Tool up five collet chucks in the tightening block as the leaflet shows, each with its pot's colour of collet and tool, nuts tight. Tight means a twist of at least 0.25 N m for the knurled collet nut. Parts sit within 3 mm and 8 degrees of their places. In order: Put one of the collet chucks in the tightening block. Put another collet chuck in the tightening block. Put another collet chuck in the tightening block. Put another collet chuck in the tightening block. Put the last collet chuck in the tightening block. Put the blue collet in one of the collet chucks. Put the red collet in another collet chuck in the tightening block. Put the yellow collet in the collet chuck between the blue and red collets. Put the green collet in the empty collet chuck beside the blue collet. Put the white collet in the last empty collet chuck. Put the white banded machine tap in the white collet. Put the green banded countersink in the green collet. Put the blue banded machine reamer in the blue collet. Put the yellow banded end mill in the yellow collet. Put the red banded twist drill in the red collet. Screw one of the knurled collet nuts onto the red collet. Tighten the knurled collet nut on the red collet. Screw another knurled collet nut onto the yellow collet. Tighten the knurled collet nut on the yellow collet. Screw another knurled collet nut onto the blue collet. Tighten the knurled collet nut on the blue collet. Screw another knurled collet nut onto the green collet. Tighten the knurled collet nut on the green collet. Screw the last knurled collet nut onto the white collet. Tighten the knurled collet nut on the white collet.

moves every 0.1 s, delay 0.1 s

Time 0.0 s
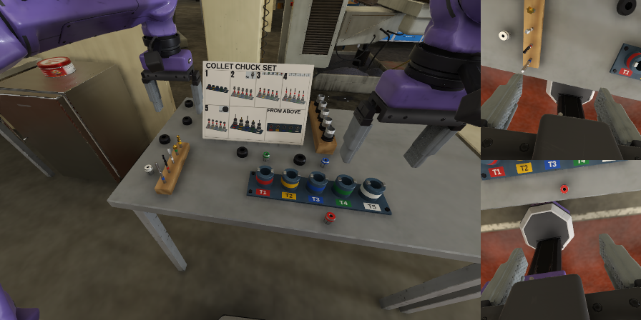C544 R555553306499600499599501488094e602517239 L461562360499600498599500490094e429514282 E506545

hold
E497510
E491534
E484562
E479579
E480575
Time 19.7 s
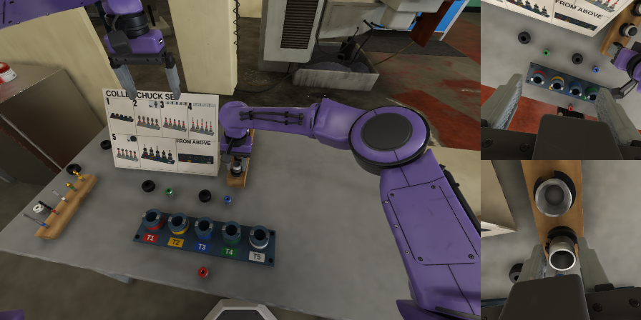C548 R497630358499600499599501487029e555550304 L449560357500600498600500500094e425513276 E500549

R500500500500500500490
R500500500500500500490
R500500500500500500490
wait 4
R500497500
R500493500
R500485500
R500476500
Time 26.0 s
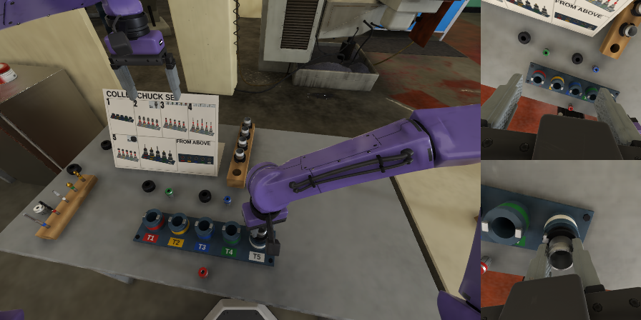C548 R513628301499600499597501522029e583531289 L449560357500600498600500500094e425513277 E500549

R500505501
R500499500500500500500
hold
hold
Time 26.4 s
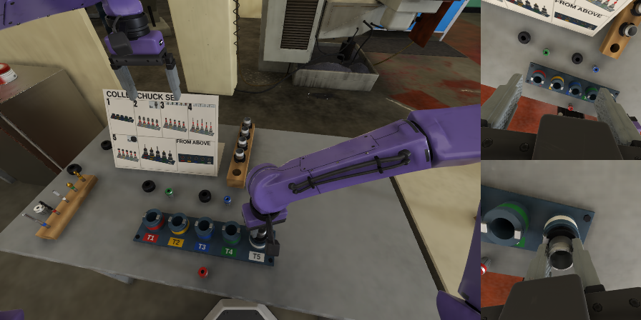C548 R512629301499600499597501522029e583531290 L449560357500600498600500500094e424513277 E500549

hold
hold
hold
R500500501500500500526
hold
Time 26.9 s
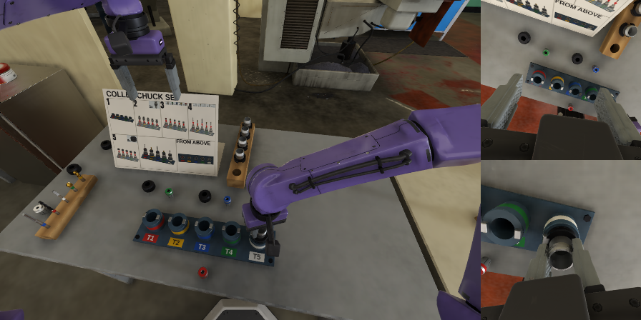C548 R513629301499600499597501522029e583531289 L449560357500600498600500500094e424513277 E500549

hold
hold
hold
R500496500
R500491499
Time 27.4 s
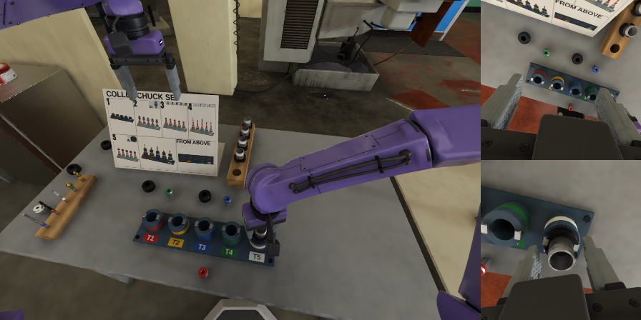C548 R513629301499600499597501522055e583531289 L449560357500600498600500500094e424513276 E500549

R500482499
R500473500
R499466508501501499500e507490488
R497463518501502499500
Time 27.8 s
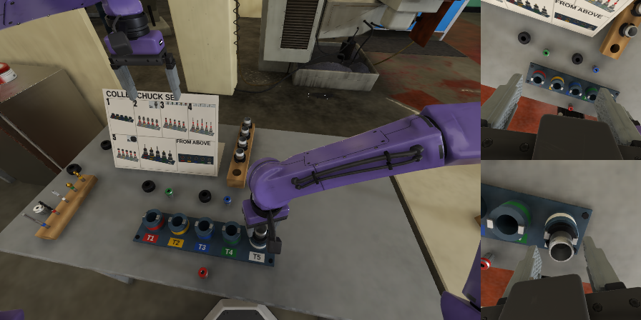C548 R513623301499600499597501522055e584529287 L449560357500600498600500500094e425513276 E500549

R495471533500505499500
R492482546500506500500
R490493555500508500500e484509515
R489498560500508500500e481513519
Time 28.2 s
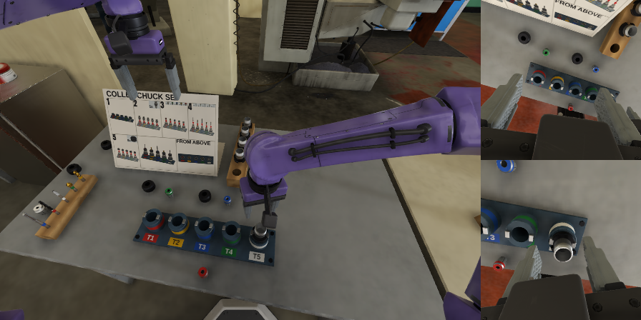C548 R511615309500600499598500519055e584527286 L449560357500600498600500500094e424513277 E500549

R488500561500508500500e478515521
R487502562500508500500e474516521
R486503562501508500500e471518521
R485504563501509500500e469520520
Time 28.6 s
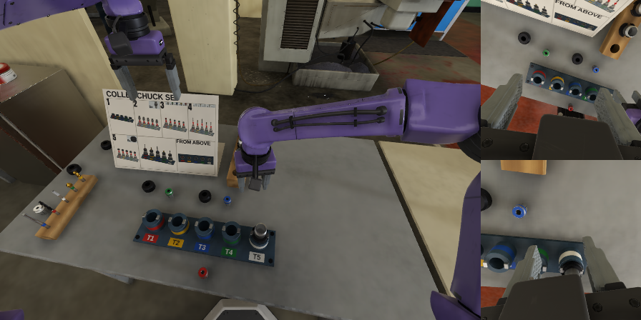C548 R508614330500600498600500509055e578532292 L449561357499600498600501500094e424513276 E500549

R486505563501509500500e468522520
R487505562501509500500e466524519
R489503560501508501500e466525517
R490501557501508501500e465527514
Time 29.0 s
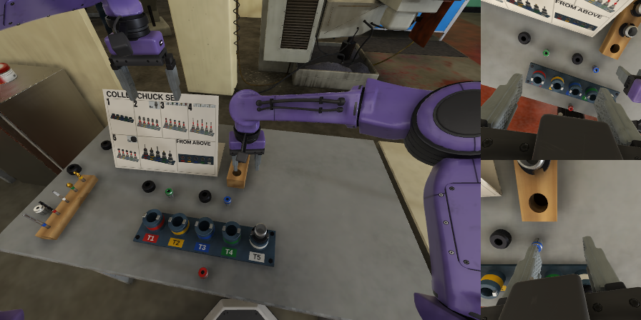C548 R504616349500600498600500500055e568538298 L449561357500600498600500500094e424513276 E500549

R491500552501507500500e465527512
R492501547501507500500e464528510
R493501541501506500500e466527508
R494502535502505500500e468527505
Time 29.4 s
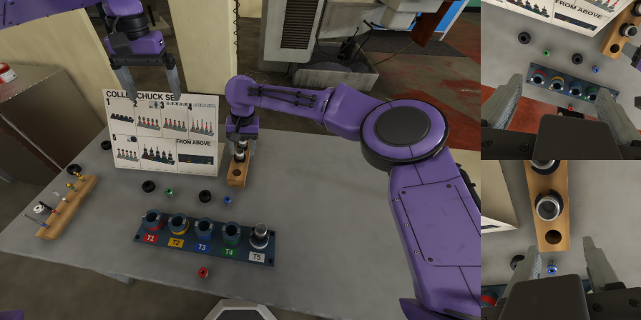C548 R502616365499600498600500492055e557547303 L449561357500600498600500500094e424513276 E500549

R495501527e472523504
R496501520501503500500e477519502
R497501513e484513501
Re491507500
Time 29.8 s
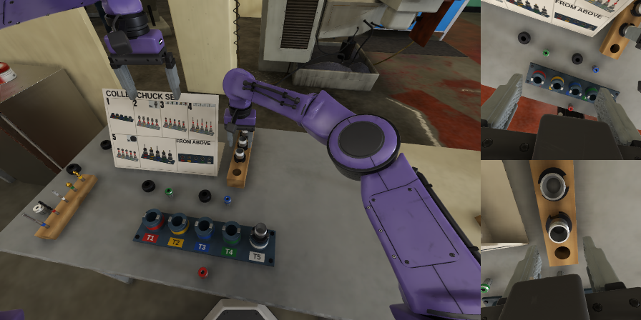C548 R500616373499600499599500488055e548554304 L449560357500600498600500500094e425513276 E500549

R499501503
hold
hold
hold
R500505499
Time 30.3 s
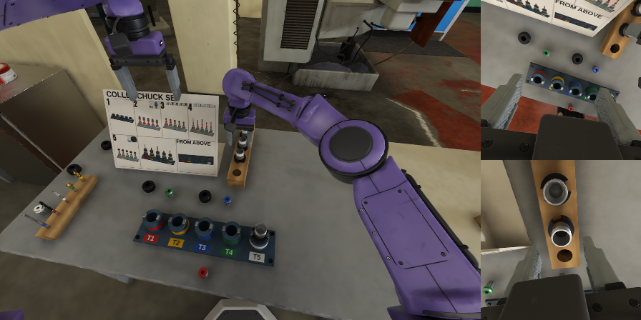C548 R500616375499600499599501487055e545557305 L449561357500600498600500500094e424513276 E500549

R499511499500500500503
R499521498
R500528499500500500493
R499531499
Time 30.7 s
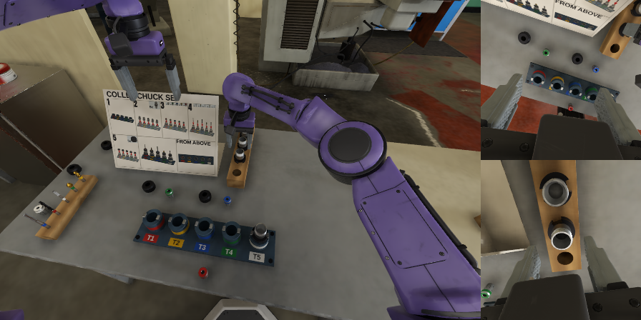C548 R500620374499600499599501487054e545557305 L449561357500600498600500500094e424513276 E500549

R499529499
R499524499
R499518499
hold
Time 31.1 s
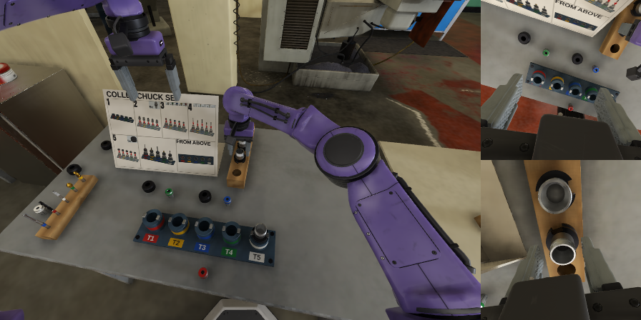C548 R499629374499600499599501487051e545561305 L449561357500600498600500500094e424513276 E500549

R500506499500500500503
hold
R500500499500500500496
R500500500
